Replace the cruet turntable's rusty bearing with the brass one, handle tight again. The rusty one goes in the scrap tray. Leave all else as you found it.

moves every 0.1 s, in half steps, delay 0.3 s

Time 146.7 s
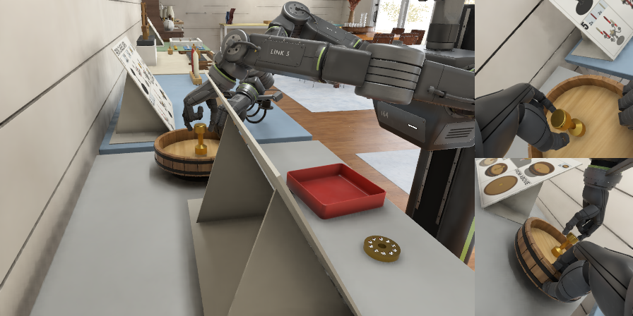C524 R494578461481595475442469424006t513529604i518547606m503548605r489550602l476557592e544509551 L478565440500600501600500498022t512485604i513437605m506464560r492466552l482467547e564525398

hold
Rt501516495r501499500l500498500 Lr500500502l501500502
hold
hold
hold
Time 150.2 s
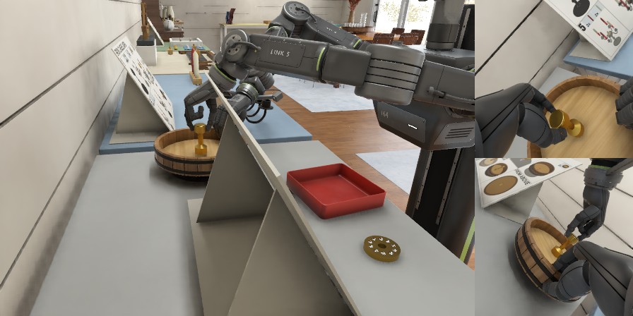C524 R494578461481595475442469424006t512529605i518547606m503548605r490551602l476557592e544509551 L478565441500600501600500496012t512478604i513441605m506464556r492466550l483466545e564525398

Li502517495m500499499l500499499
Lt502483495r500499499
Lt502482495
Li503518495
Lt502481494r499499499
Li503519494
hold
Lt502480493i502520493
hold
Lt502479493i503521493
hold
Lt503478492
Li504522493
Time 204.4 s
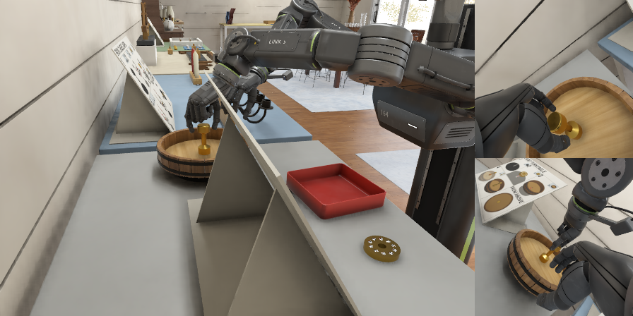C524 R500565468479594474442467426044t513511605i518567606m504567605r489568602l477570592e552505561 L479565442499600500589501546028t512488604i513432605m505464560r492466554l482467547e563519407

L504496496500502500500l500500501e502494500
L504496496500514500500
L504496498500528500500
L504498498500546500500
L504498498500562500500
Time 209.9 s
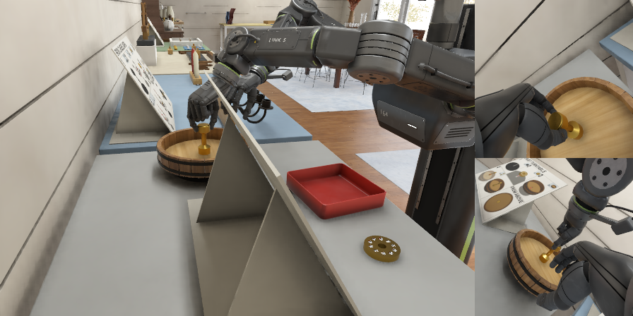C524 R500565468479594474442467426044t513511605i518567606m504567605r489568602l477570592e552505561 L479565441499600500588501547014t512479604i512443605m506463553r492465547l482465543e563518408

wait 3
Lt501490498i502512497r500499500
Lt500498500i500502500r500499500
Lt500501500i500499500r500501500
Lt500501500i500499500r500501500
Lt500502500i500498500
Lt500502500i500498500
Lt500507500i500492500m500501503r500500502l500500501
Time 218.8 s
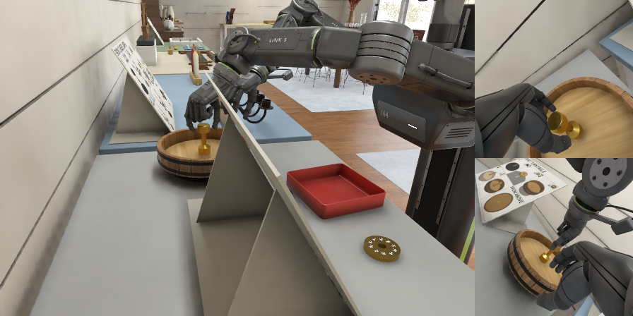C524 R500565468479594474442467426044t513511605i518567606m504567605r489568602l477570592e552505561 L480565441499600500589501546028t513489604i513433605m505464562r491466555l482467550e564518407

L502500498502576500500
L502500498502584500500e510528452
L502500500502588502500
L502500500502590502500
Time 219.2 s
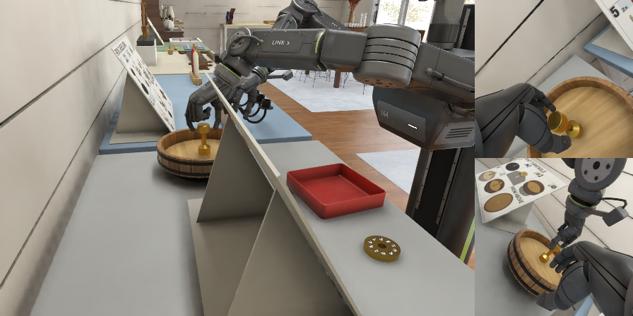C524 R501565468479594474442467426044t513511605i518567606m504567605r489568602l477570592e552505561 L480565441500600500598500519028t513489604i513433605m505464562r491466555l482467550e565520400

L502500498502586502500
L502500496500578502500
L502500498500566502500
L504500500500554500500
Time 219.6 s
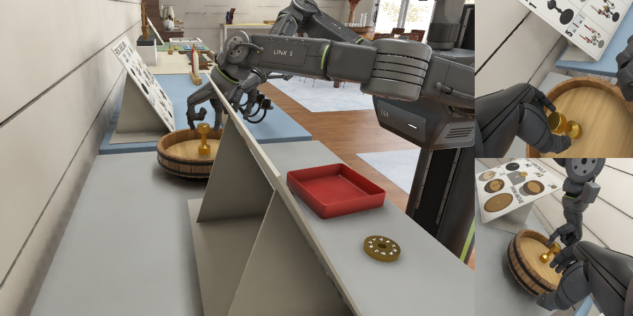C524 R501565467479594474442467426044t513511605i518567606m504567605r489568602l477570592e552505561 L480565441500600500594500465028t513489604i513433605m505464562r491466555l482467550e566526394

L504500500502534500500
L504498500502518500500
hold
hold
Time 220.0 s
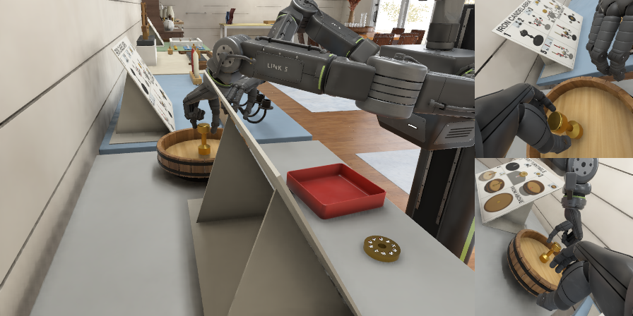C524 R501565467479594474442467426044t513511605i518567606m504567605r489568602l477570592e552505561 L480565441500600500578500438028t513489604i513433605m505464562r491466555l482467550e564531395

hold
Lt500499500
Lt500495500i500505500
hold
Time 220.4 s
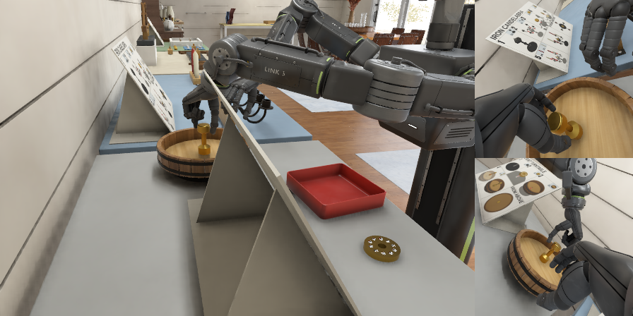C524 R501565467479594474442467426044t513511605i518567606m504567605r489568602l477570592e552505561 L480565441500600501575501434028t513489604i513433605m505464562r491466555l482467550e564531396

Lt500495500i500505500
Lt500496500i500504500
Lt500496500i500504500
Lt500496500i500504500
Lt500496500i500504500
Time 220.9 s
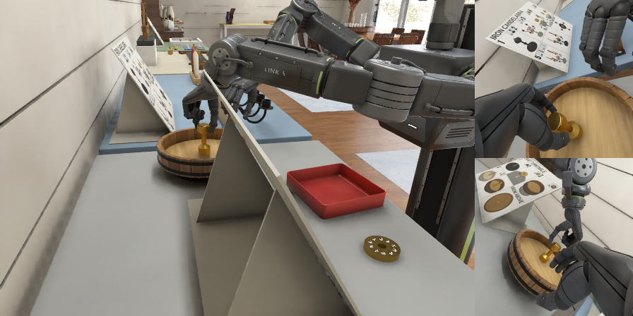C524 R501565467479594474442467426044t513511605i518567606m504567605r489568602l477570592e552505561 L480565441500600501575501434020t513483604i513438605m505464562r491466555l482467550e564531396

Lt500501500i500504500
L502498498500492500500t500496499
L502498498500478500500t500489497i501510497m500500498r500500498l501500499
L502498498500458500500t501482495i502516495m500500497l501500498e508476490
L504498498500442500500r500500497
L504496498500428500500t502482495i502516495m500500497l500500498
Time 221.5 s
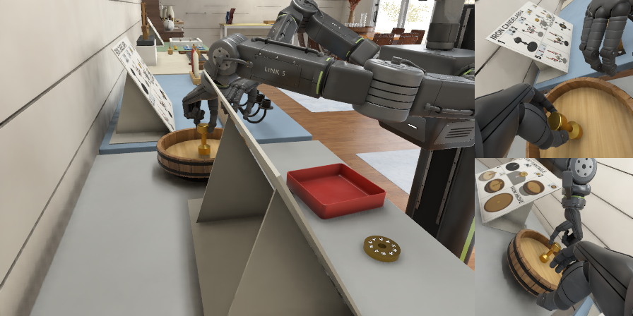C524 R500565467479594474442467426044t513511605i518567606m504567605r489568602l477570592e552505561 L480565441500600501577501436015t513481604i513442605m505464562r491466555l482467550e564531395

L504496498500420500500r500500498l500500498
L502496498500414502500m500500497r500500498
L502496498500410502500t502484496r500500498l500500498e496460540
L504496498500412502500
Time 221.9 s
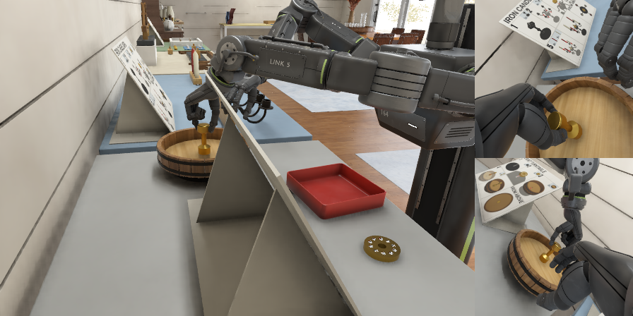C524 R500565468479594474442467426044t513511605i518567606m504567605r489568602l477570592e551505561 L480565441500600500595500470013t512479604i513442605m505464558r491466552l482467547e566525394

L504496498500416502500m500500498r500500498l500499498
L504496498500426500500
L504498498500438500500
L504496498500456500500m500499498r500499498l500499499
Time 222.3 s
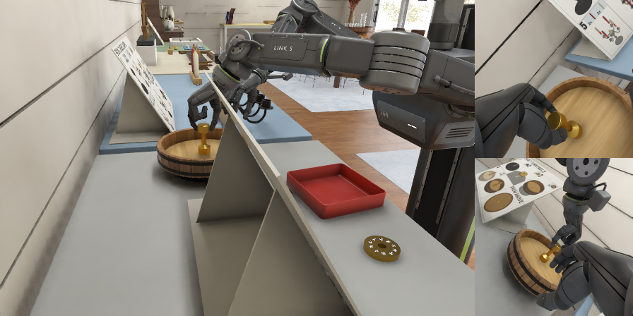C524 R500565468479594474442467426044t513511605i518567606m504567605r489568602l477570592e552505561 L480565441500600501599500512013t513479604i513442605m505464556r492466550l482467545e565519400

L502494498498474500500
hold
L502494498500496500500
hold
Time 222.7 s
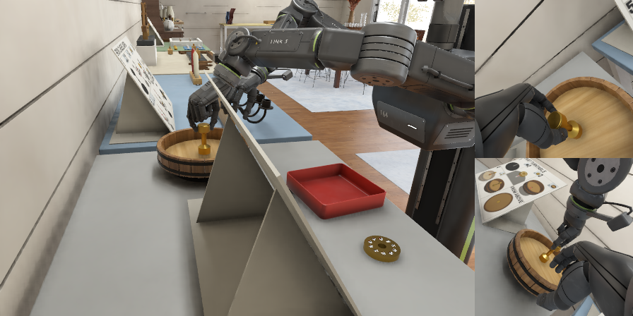C524 R500565468479594474442467426044t513511605i518567606m504567605r489568602l477570592e552505561 L480565441499600500590500544013t513479604i513442605m505463554r492466548l482465543e564518407

hold
hold
L504498498
hold
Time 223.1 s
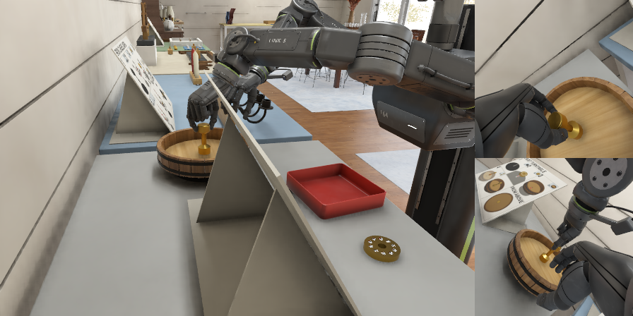C524 R500565468479594474442467426044t513511605i518567606m504567605r489568602l477570592e552505561 L479565441500600500588500547014t513479604i513443605m505462553r492465548l482465543e563518408

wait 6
Lt501485496i501515496r500499500
Lt501493499i501507499
Lt500501500i501500500r500501500
Lt500501500i501499500r500501500
Lt500502500i500499500
Lt500502500i500498500
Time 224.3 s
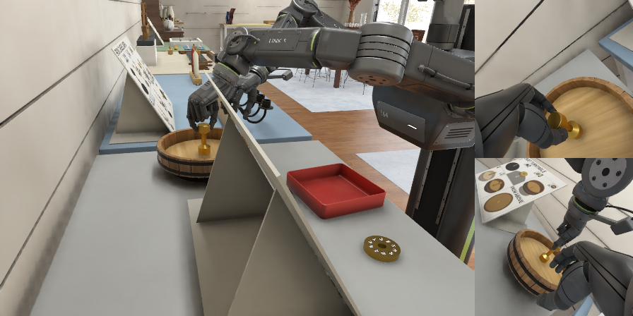C524 R500565468479594474442467426044t513511605i518567606m504567605r489568602l477570592e552505561 L479565441500600500588500547015t513480605i513442605m505462553r492465548l482465543e563518408

Lt500504500i500496500
Lt499507500i499492500m500501504r500500503l500502502
Li499494500m500501506l500501502
Lm500501506r500499504l500501505
Lm500500505r500500504
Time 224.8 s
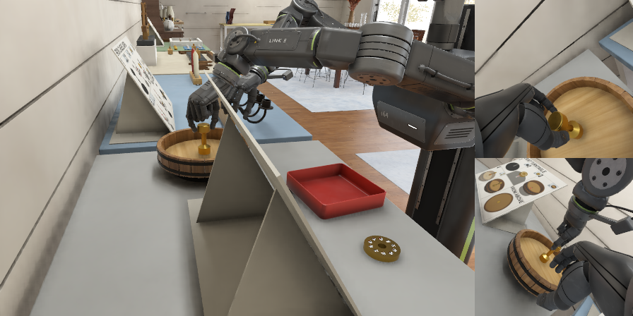C524 R501565467479594474442467426044t513511605i518567606m504567605r489568602l477570592e552505561 L479565441500600500588500547023t513485605i513436605m505463554r492466548l482465544e563518408

Lr500501504
Lm500500502
Lr500500502l501501502
L504498500m500500501
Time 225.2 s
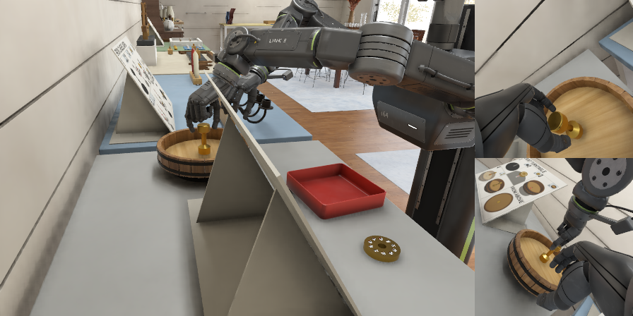C524 R500565468479594474442467426044t513511605i518567606m504567605r489568602l477570592e552505561 L479565441500600500588500547028t513489605i513433605m505464561r492466554l482466548e563518408

L506498500500510500500
L504498500500524500500
L504498498500542500500
L502498498500558500500
L502498498500572500500
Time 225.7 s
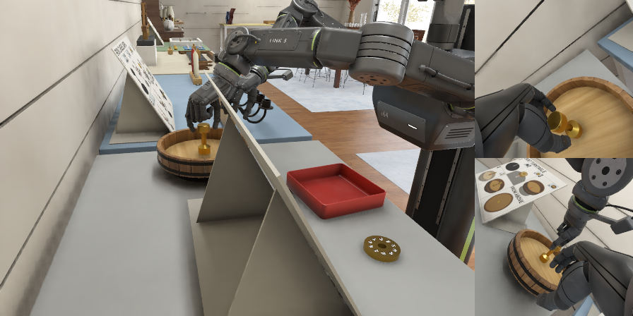C524 R500565468479594474442467426044t513511605i518567606m504567605r489568602l477570592e552505561 L480565442500600500591500542028t512489605i513433605m505464562r492466556l482467550e564518406

L502498500500582502500e510524450
L502498498502588502500
L502498496502590502500
L502498496502588500500
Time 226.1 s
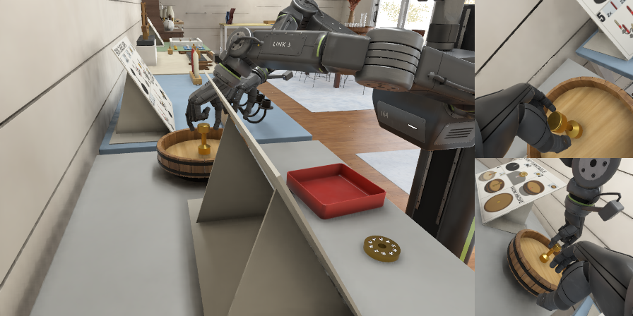C524 R501565467479594474442467426044t513511605i518567606m504567605r489568602l477570592e552505561 L480565442500600500600500507028t512489605i513433605m505464562r492466556l482467550e565521399

L502498496502582500500
L502498498502572502500
L504498500502560502500
L504498500500542502500
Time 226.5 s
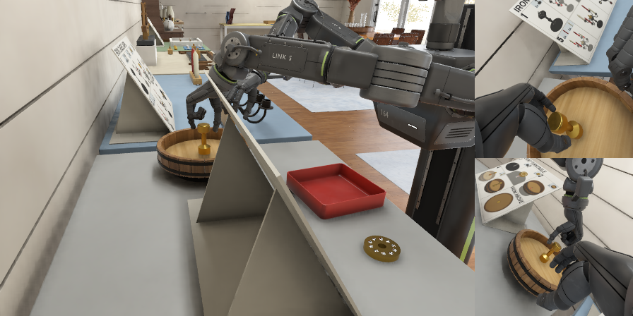C524 R501565467479594474442467426044t513511605i518567606m504567605r489568602l477570592e552505561 L480564441500600500591500458028t512489605i513433605m505464562r492466556l482467550e565527394

hold
L502498498500510500500
hold
L504500500
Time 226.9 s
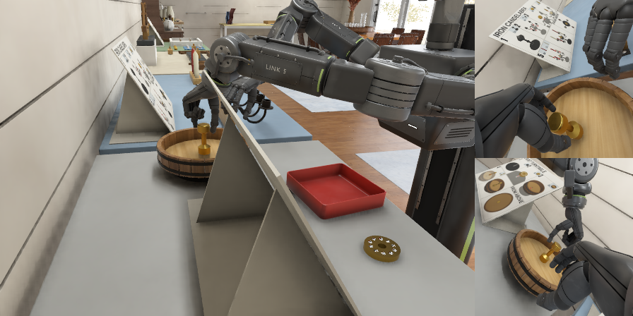C524 R501565467479594474442467426044t513511605i518567606m504567605r489568602l477570592e552505561 L480564441499600500576501435028t512489605i513433605m505464562r492466556l482467550e564531395

hold
hold
L502498500
hold
hold
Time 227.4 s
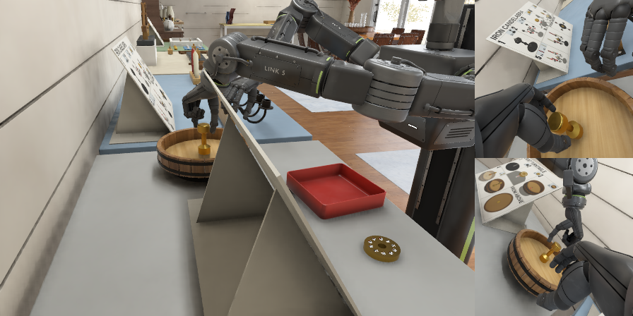C524 R501565467479594474442467426044t513511605i518567606m504567605r489568602l477570592e552505561 L480565441500600501575500434028t512489605i513433605m505464562r492466556l482467550e564531396

Lt500496500i500504500
Lt500495500i500505500
Lt500495500i500505500
Lt500495500i500505500
Lt500496500i500505500
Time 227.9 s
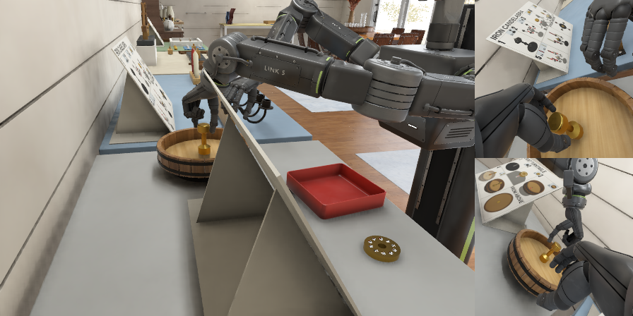C524 R501565467479594474442467426044t513511605i518567606m504567605r489568602l477570592e552505561 L480564441500600501575500434022t513485605i513437605m505464562r492466556l482467550e564531396

Lt500496500i500505500
Lt500495500i500506500
Lt500499500i500502500
Lt500493498i501508498m500500499r500500499l500500499
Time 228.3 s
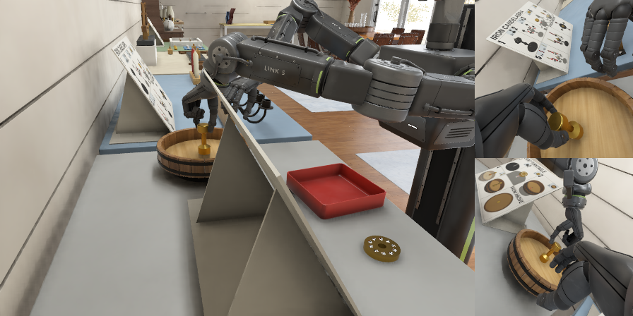C524 R501565467479594474442467426044t513511605i518567606m504567605r489568602l477570592e552505561 L480564441500600501575500434016t513481605i513441606m505464562r492466556l482467550e564531396

Lt501487497i502513496m500500497r500500497l500500498
L504500498500496500500t501484496i502517495
L504498498500482500500t501484496m500500497l501500498
L504498500500466500500t501482495i502517495m500500497r500500498l501500498e508480490
L504498498500448500500t502482495r500500498
L502498498500434500500i503518494m500500497r500500498l500500498
L502500498500422502500r500500498l500500498
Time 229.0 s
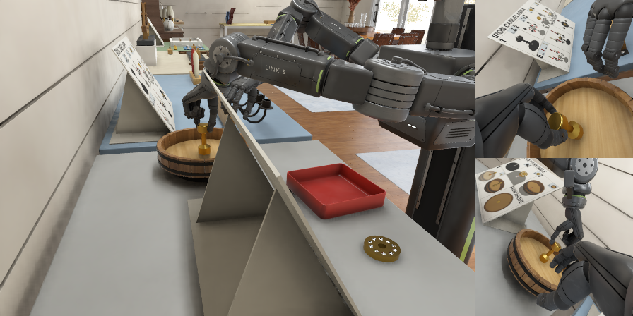C524 R500565468479594474442467426044t513511605i518567606m504567605r489568602l477570592e552505561 L480565441500600500580500441014t512480604i512443605m505464558r492466552l483467547e564530395

L502498498500416502500m500500497r500500498
L502498500500412502500r500500498l500499498e498458534
L502498500500412500500m500499498r500499498
L502498498500414500500
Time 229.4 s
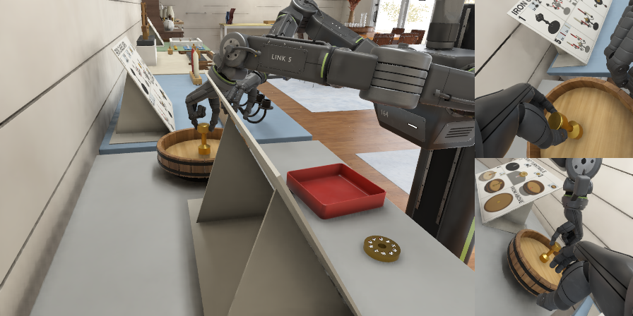C524 R501565468479594474442467426044t513511605i518567606m504567605r489568602l477570592e551505561 L480565441500600500599500483013t512479604i513443605m505464554r492466550l483467545e566524395

L504500498500420500500
L504500498500432502500
L504498498500448502500r499499499l500499499
L504496500500468500500
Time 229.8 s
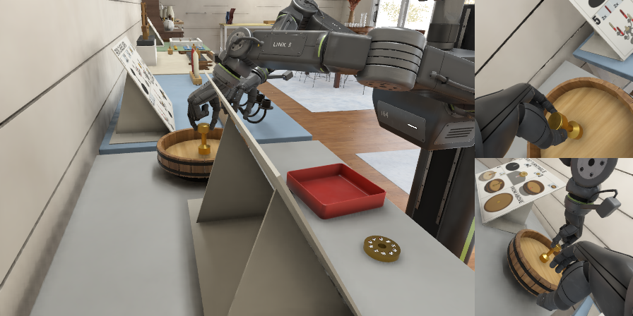C524 R500565468479594474442467426044t513511605i518567606m504567605r489568602l477570592e552505561 L479565441500600500597500525014t512479604i513443605m505463553r492465548l482466544e565519402

L504494500
hold
hold
hold
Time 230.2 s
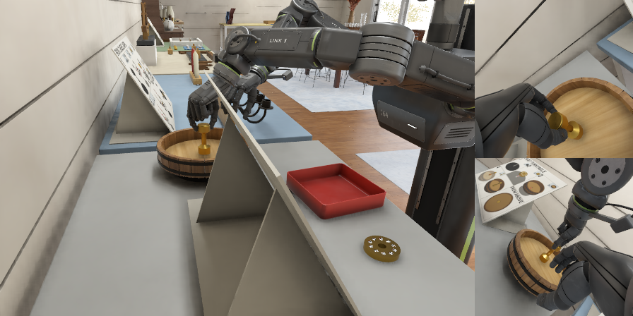C524 R500565467479594474442467426044t513511605i518567606m504567605r489568602l477570592e552505561 L479564441500600500588500547014t512479604i513443605m505463553r491465547l482465543e563518407

hold
hold
L504498498
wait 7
Lt503485496i502516495r500499500
Lt501494499i501507499
Lt500501500i500499500r500501500
Li500499500r500501500
